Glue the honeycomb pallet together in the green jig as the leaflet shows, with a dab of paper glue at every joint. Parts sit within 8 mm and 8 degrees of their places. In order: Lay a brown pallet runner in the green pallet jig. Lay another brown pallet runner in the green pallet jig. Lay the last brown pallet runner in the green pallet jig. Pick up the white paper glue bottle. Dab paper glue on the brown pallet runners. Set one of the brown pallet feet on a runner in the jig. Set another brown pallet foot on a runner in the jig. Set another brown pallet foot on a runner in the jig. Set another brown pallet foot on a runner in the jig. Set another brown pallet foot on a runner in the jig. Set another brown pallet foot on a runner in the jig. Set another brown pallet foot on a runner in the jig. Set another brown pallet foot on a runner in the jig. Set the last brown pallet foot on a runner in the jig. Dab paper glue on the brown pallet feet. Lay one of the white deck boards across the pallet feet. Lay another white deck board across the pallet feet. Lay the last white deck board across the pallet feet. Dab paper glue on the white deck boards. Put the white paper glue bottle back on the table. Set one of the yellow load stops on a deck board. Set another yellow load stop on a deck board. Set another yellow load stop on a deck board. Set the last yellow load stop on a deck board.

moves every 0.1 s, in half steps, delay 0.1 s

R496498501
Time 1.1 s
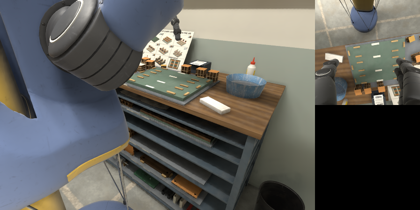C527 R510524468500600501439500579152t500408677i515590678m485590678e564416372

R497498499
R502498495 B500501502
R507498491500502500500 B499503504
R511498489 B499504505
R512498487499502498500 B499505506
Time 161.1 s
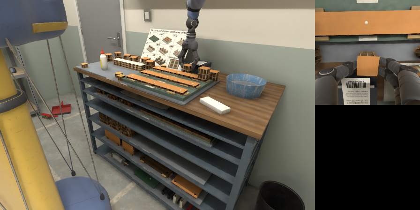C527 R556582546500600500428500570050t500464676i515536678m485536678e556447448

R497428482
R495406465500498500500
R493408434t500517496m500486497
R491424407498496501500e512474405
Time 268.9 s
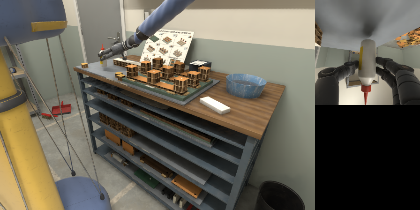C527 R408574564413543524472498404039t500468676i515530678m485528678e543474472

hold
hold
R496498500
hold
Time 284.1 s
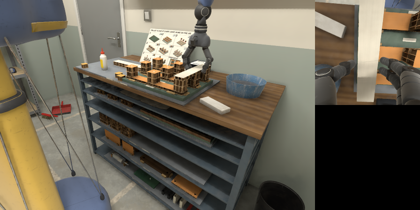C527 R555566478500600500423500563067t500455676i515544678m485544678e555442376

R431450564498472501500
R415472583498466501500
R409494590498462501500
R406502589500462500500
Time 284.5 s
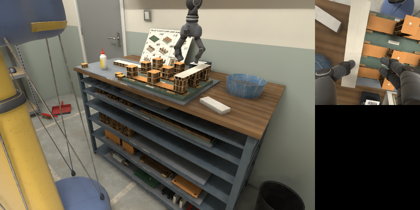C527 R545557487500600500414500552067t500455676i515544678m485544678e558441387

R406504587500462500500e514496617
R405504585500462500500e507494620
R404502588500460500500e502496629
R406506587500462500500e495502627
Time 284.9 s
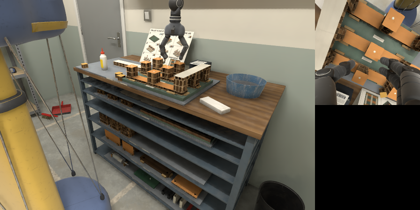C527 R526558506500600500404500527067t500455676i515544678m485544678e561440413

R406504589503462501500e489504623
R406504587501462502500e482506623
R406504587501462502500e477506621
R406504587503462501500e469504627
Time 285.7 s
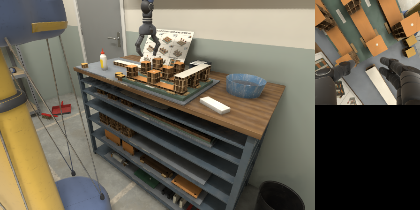C527 R485562545500600500405500468067t500455676i515544678m485544678e550440468

R406506589502462499500
R409502590502462499500
R407508586502462499500
R407510586503462501500e427506598
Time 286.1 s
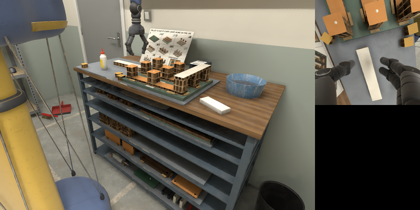C527 R466563564500600499417500444067t500455676i515544678m485544678e536438493

R412524580501464502500
R422540574503468501500
R442552553502476499500
R473548524
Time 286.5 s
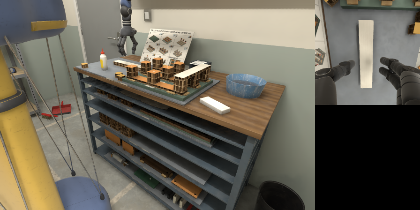C527 R448569581500600499435499424067t500455676i515544678m485544678e520440513

R494536502
R502518495
R498506494503500501500
R497500497
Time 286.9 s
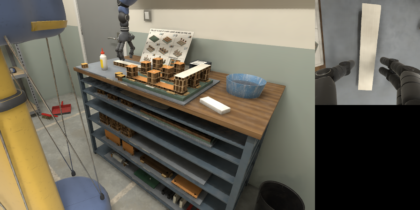C527 R445577585500600499439500421067t500455676i515544678m485544678e516445517

hold
hold
hold
hold
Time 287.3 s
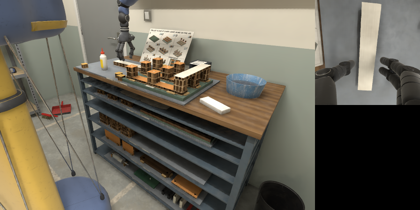C527 R444577585500600500439500421067t500455676i515544678m485544678e516446517

R500496496
hold
hold
hold
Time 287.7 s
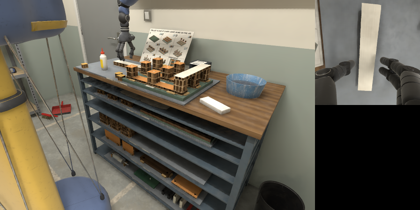C527 R445577584500600500439500421067t500455676i515544678m485544678e517446517

R497510499
R499522498500502500500
R500536496e493522505
R501542497
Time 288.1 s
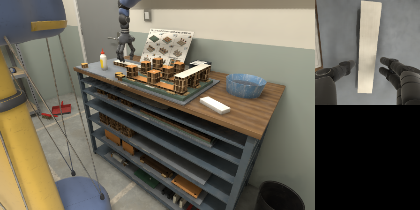C527 R445581584500600500438500421067t500455676i515544678m485544678e516447517

R499536498
R497524499
R497510497
R497502497
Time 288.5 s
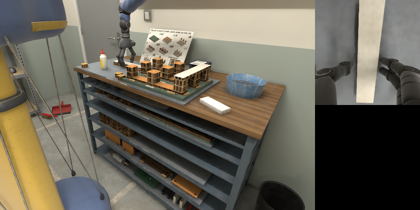C527 R445588584500600500438500422067t500455676i515544678m485544678e515451517

hold
Rt500504500i500496500m500496500
Rt500506500i500495500m500495500
Rt500508499i500494500m500494500
R497498499t500502500i500498500m500498500
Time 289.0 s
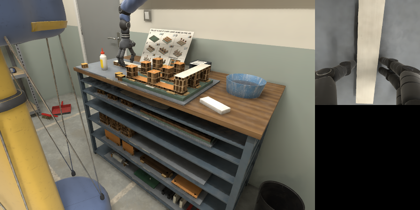C527 R445588584500600500438500421061t500458676i515541678m485541678e515452517

Rt500504500i500495500m500496500
Rm500496500
hold
Rt500508498i500494499m500495499
Rt500520495i500485497m500486497
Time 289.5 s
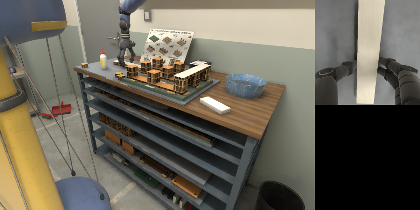C527 R445588584500600500438500421053t500462676i515537678m485537678e515452517

Rt500529490i500478494m500479494
Rt500526492i500480495m500480495
R497494499t500523493m500481496
R497476499t500521494i500481495m500482496
R499452498500502500500t500520495i500482496m500483497
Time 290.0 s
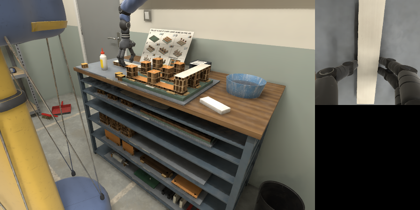C527 R445588584500600500438500421050t500464676i515537678m485537678e515452517

R506418489500506500500t500519495i500483496m500484497
R516394476499512498500i500484496e532440472
R540396454499524498500t500518496m500485497e551440450
R560416433498538501500i500485497m500486497
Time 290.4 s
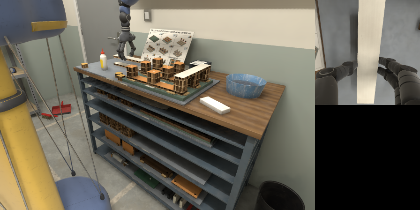C527 R447573582500600501435500424050t500464676i515536678m485536678e520443514

R577446413498548501500t500517496
R586464408497552499500i500486497m500487497
R588484402497554499500t500516496i500487497
R586490403497554499500m500488497e570498388
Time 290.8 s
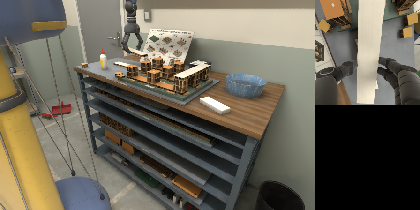C527 R462561566500600501415500448050t500463676i515536678m485536678e535438495

R586494401497554499500e566500383
R586494403498556501500
R588494402498556501500t500515496
R586494403497554499500e546502372
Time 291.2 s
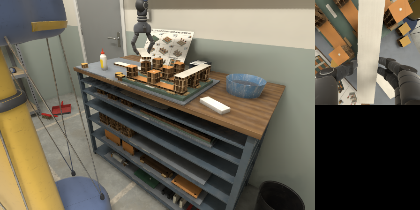C527 R479559549500600501402500480051t500463676i515536678m485536678e549438470

R586492403497554499500e541498370
R585492406499554498500e535502366
R587492405499554498500e526508360
R586494403498554501500e521504358
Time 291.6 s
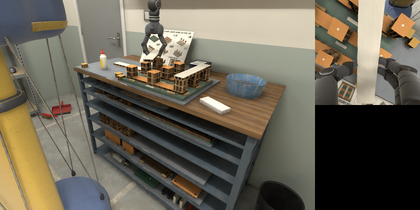C527 R500558527500600501403500524051t500463676i515536678m485536678e558438443

R584498404498552501500
R577504413499548498500
R551518443499532498500
R521528477499514498500
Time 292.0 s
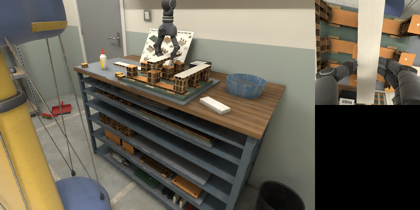C527 R518559508500600501418500558051t500463676i515536678m485536678e561439414

R501524497
R496510501
R496500500500500500500
R497496497
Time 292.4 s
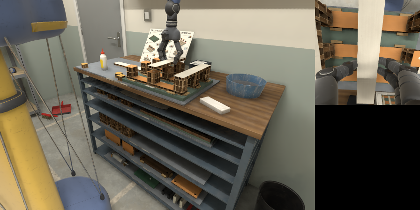C527 R521564505500600500422500563051t500463676i515536678m485536678e560441411

hold
hold
hold
hold
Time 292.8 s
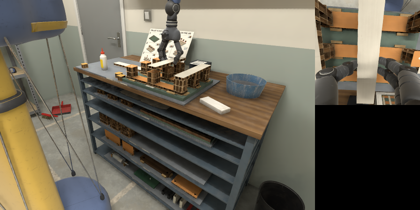C527 R521564504500600500423500563051t500463676i515536678m485536678e560441411

R496498500
R494498500
R496496500
hold
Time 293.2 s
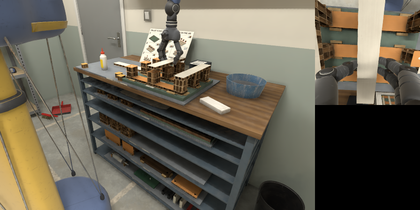C527 R521564505500600500422500563051t500463676i515536678m485536678e560441412

R497496499
hold
R496504500
R496516500
R495522498500502500500
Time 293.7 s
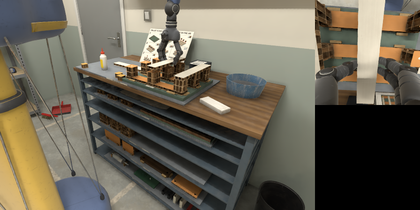C527 R521565505500600500422500563051t500463676i515536678m485536678e560441412

R497520499
R497512499
R497504499
Rt500517496m500488498
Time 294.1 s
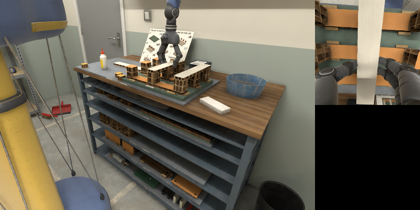C527 R521568505500600500423500564051t500463676i515536678m485536677e560442413

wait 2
R497498499
hold
R497498499
hold
Rt500511498i500492499m500492499
Rt500502500i500499500m500499500
R497500497t500499500i500501500m500501500
Rt500498500i500502500m500503500
Rt500497500i500503500m500503500
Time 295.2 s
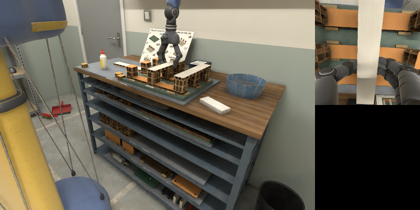C527 R521568505500600500423500564053t500462677i515537678m485537678e560442413

Rt500494500i500506500m500506500
Rt500493500i500506500
Rt500495500i500504500
R497496499t500498500
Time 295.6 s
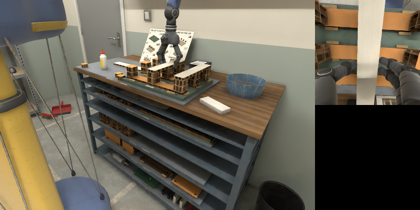C527 R521569505500600500423500564064t500456677i515542678m485542678e560442413

hold
R497490499
R497474499
R488456509500494500500
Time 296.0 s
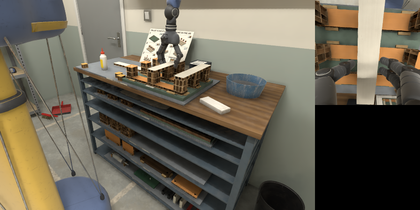C527 R521568505500600500423500564067t500454677i515544678m485544678e560442413

R467444530500482500500
R444450555499468498500
R425474577499456498500e496488609
R416496587498450501500
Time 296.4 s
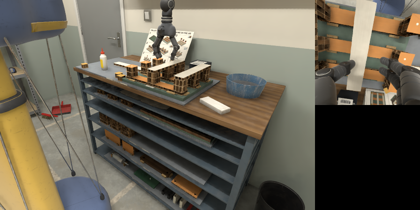C527 R513558513500600501414500551067t500454677i515544678m485544678e560440419

R413510591498448501500
R412514587500448500500
R411516585502448499500e469506628
R413516584503450501500e463504624
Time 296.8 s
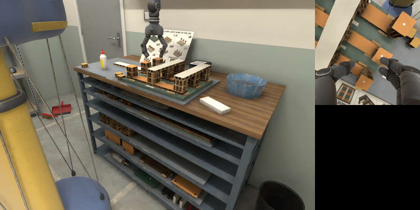C527 R495561532500600499401500515067t500454677i515544678m485544678e557440447

R414514586501450502500
R413516589501448502500
R414518588502450499500
R414516588502450499500e442508609
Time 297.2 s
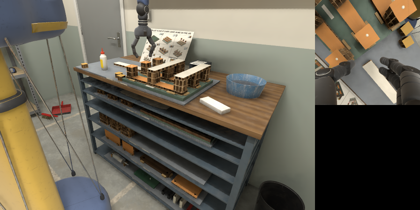C527 R478565550500600499402500478067t500454677i515544678m485544678e547441474

R414516588503448501500
R413516589503448501500
R416520585503450501500e429510597
R416522585502450499500
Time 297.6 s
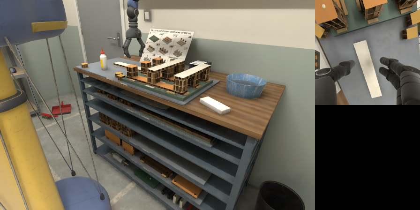C527 R460569569500600499417499444067t500454677i515544678m485544678e534443497

R420530581502454499500
R433538565503462501500
R464540534503480501500
R490534506
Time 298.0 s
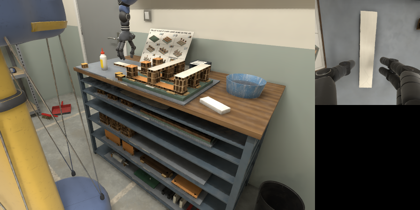C527 R445577584500600499437499422067t500454677i515544678m485544678e518446515

R500520496
R501506497
hold
hold
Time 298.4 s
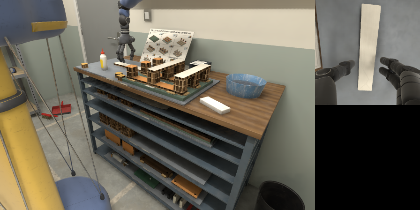C527 R445581584500600500438500422067t500454677i515544678m485544678e516449517

hold
hold
hold
hold
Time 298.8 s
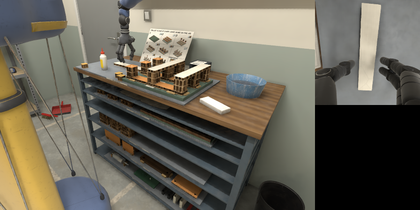C527 R445581585500600500438500422067t500454677i515544678m485544678e516449517

R500498496
R500498494
hold
hold
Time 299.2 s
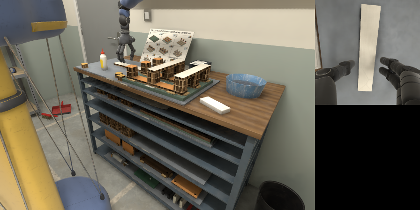C527 R445581584500600500438500422067t500454677i515544678m485544678e517449516

R497518499
R497540499e491522506
R499550498
R497542499
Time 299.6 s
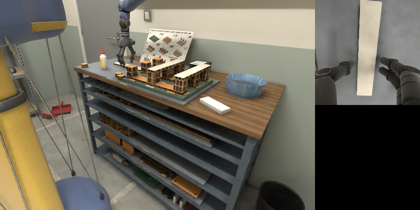C527 R445587584500600500438500422067t500454677i515544678m485544678e516451517

R497524497
hold
R499500498t500504500i500496500m500496500
R499500498500502500500t500510500i500495500m500490500
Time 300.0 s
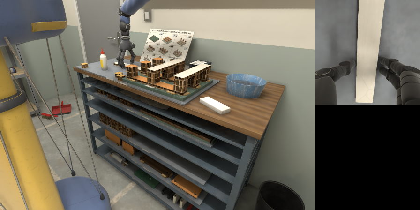C527 R445591584500600500438500422067t500454676i515544678m485544678e515454517

Rt500506500m500495500
Rt500505500i500495500m500495500
Rt500505500i500495500m500497500
Ri500495500
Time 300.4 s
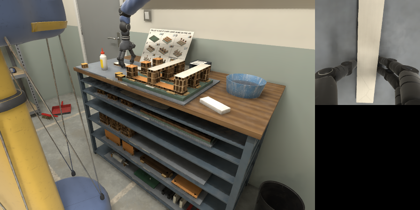C527 R446591584500600500437500422056t500460677i515539678m485537678e515455517

Rt500505499m500497499
R497498497t500517495i500489497m500487497
R497480497t500527491i500482495m500479494
R497452499t500526492i500482495m500480495
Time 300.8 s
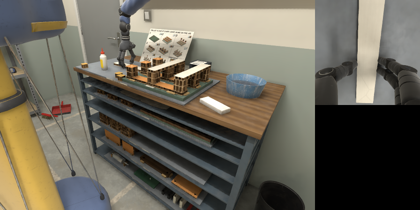C527 R445591584500600500437500422051t500463676i515536678m485536678e515455517

R502412495500506500500t500523494i500483496
R510386481500514500500t500519495i500485497m500483496e530438477
R526380462500530500500i500486497e546436458
R544390442497548499500
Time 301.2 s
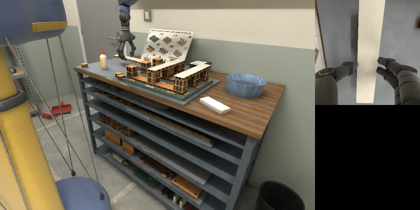C527 R447573582500600501432501427050t500463676i515536678m485536677e519446514

R563420421497568499500
R574450406497580499500e571452409
R581474396498588501500
R583484394498592501500
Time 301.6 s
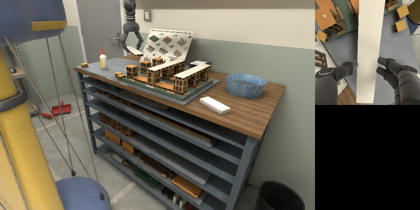C527 R459559568500600501408501461050t500463676i515536678m485536677e533436498

R581496390496594500500e570512379
R582496392496592500500e563508376
R581498396497590499500e557512372
R574504404497582499500e548516378
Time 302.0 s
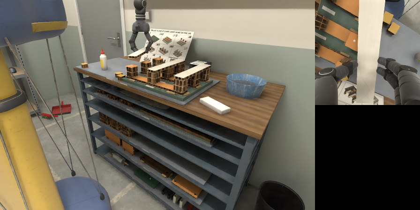C527 R479557543500600500406500534050t500463676i515536678m485536677e548435473

R547516438498554501500e529516422
R520534468498526501500e511518468
R502526495e501510497
R497512499499500498500e500506500
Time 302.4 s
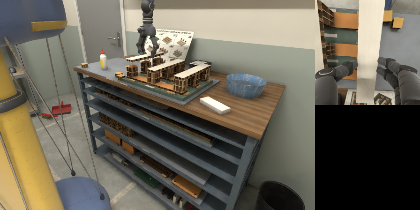C527 R488562532499600500422499563050t500463676i515536678m485536677e554438456

R497500499e501504497
Re502502495
hold
hold
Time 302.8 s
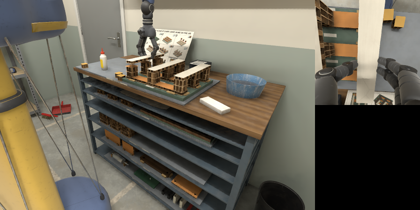C527 R488563532500600500422500563050t500463676i515536678m485536677e554439457

hold
hold
R494498502
hold
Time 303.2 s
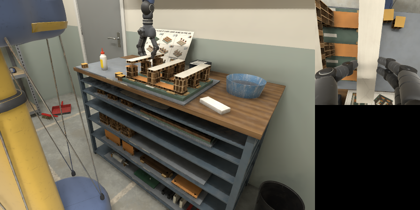C527 R488563532500600500422500563050t500463676i515536678m485536677e554439457

hold
R496496500
hold
hold
